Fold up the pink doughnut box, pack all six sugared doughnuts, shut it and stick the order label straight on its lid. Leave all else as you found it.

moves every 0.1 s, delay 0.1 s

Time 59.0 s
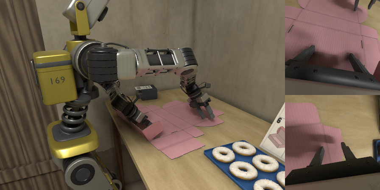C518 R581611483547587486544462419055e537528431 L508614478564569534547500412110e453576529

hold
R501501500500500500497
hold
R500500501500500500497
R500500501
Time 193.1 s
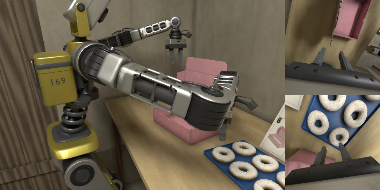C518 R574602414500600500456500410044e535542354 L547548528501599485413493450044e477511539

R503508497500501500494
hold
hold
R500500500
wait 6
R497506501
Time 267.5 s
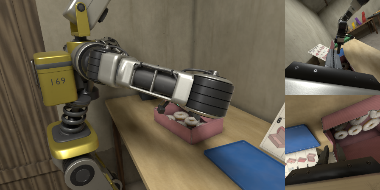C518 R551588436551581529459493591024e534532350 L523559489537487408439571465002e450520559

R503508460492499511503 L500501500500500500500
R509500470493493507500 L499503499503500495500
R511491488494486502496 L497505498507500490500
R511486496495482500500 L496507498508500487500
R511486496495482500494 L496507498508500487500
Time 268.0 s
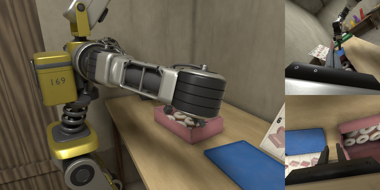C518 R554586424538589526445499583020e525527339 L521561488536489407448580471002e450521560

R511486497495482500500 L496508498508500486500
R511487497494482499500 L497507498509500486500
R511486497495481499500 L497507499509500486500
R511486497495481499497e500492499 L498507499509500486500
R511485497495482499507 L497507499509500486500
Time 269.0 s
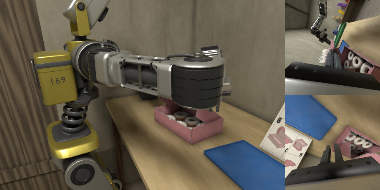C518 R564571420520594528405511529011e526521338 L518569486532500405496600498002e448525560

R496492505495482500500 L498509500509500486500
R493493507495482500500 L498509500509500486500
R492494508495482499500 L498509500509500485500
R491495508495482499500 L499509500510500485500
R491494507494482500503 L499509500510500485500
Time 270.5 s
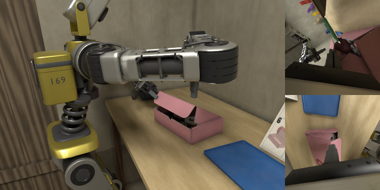C518 R547566441501600508427506432000e543517364 L517583486539515409567563539002e446529561

R477507530495482499500 L502510501511500484500e502501499
R477506531495482499500 L503509502511500485500
R478506528495483500500 L502508502510500486500
R486504517497490500500 L501505501507500491500
hold
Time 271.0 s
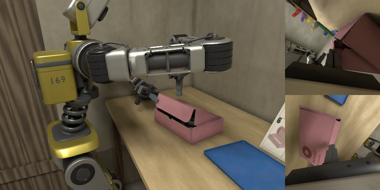C518 R537569455500600499450499414000e548517384 L518587487543518412580538547002e445531560

L500500500
hold
L500501500502501499500
L501502500504501496500
L501504501506500492500e501500500
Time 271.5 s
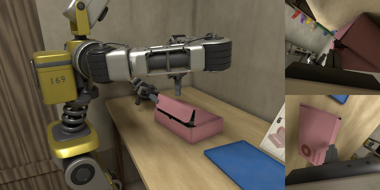C518 R537569455500600500449500414000e548517384 L518587487543518412581535547002e445532560

L501506501507500491500e502499500
L501505501506500492500e502499500
L501503501504500495500e502498500
Le501499500
R500500500500499500500 L500500500502500499500
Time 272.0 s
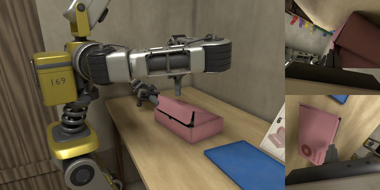C518 R537569455500600500449500414000e548517384 L519589487546518413584523549002e446532560

L500500500
hold
R500500500 L500501500
L500505500503500497500
L499510500504500495500
L498511499
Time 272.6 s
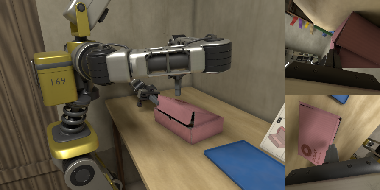C518 R537569455500600500450500413000e548517384 L519591487546518413585519549002e446533560

L498509498502500498500
L498506499
hold
hold
hold
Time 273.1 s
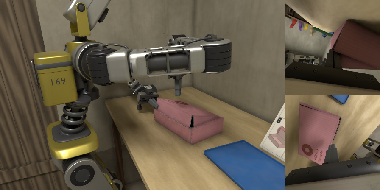C518 R537569455500600500450500413000e548517384 L518594486547518413585516549002e445535560

R502512507
R505524515e501508514
R505530518e501510517
R505528517 L500500500
R503523510
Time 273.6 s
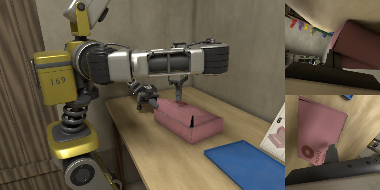C518 R539580462500600500450500413000e548521391 L518594486547518414585516550002e446535560

R501517504
R500509501
hold
hold
hold
L500500499501500500515
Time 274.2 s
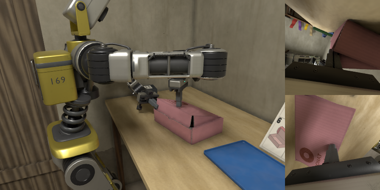C518 R539584463500600500450500413000e548524392 L518594486547518414585516550002e445535560

L499499499501500500507
hold
L499500501
L497499506
L493498513
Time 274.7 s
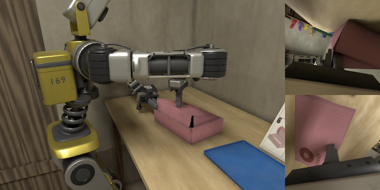C518 R539584463500600500450500413000e548524392 L517593487547519414585516550007e445534560

L488497520
L486496523
L490497517
hold
hold
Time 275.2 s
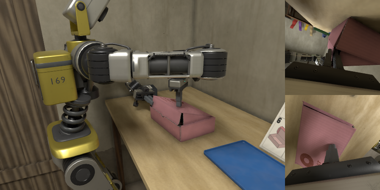C518 R539584463500600500450500413000e548524392 L513592496547519414585516550007e439531562

hold
L500503500
L499506500
L498507500
hold
L498499503
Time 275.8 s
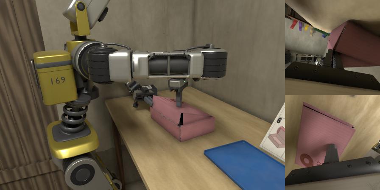C518 R539584463500600500450500413000e548524392 L512594496547519414585516550007e439532562

L496498506
L497499505
hold
hold
hold
L497498506
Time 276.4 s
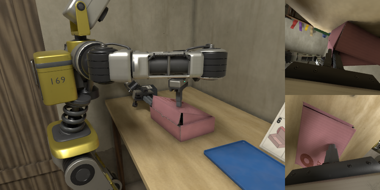C518 R539584463500600500450500413000e548524392 L511593497547519414585516550007e438531562

L493496513
L490496518
L489496518
L493497511
L498499504
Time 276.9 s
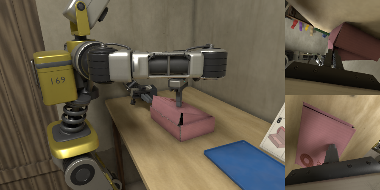C518 R539584463500600500450500413000e548524392 L507592505547519414585516550007e433528564

hold
hold
R499502499 L495500508506497496500
R497504498 L490500516511493492505
R497506498 L487498520513491490500
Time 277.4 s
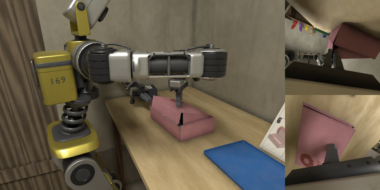C518 R539585463500600500450500413000e548524391 L506592508550522416584509553007e427527564

R497508498 L487498520513491490500
R498509499 L488498520513492490500
R498509499 L488499520512492491500
R499508499 L488500520512492491500
R499508499 L488500521513492491504
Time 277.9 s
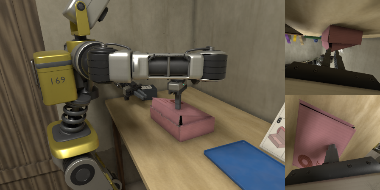C518 R538588462500600500450500413000e548526391 L500591519567528432574481565012e409526564

R499508499 L490501522514491492500
R499508499 L491502523514491493500
R499508500 L491503523514491493500
R499509500 L491503522514492493500
R500509500 L491502522514492492500
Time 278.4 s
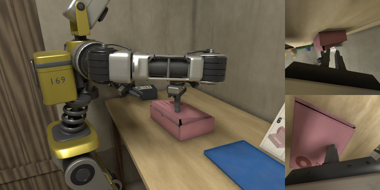C518 R537592462500600500450500413000e548528391 L495592531582531452558453567016e396526560

R500509500 L491502522514491492500
R500508500 L491503522514491493500
R500508500 L491502522514491493504
R500508501 L491501523514491492500
R500508501 L490501523515491492500
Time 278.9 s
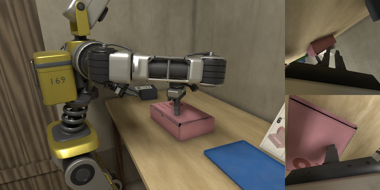C518 R537596462500600500450500413000e548530392 L490593543592528473539430560020e390525558

L491501522515492493500
L491501522514492493500
L491501522514491493500
R500501500 L491502522514491493500
L491501522515491493500
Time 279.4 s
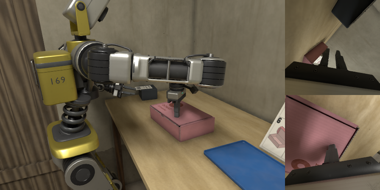C518 R537597462500600500450500413000e548530392 L486593555598518495518412544020e389526557

L490500523515491493504
L490499523514491493500
L490500523514491493500
L492503528514491496500
L493507533514490500500
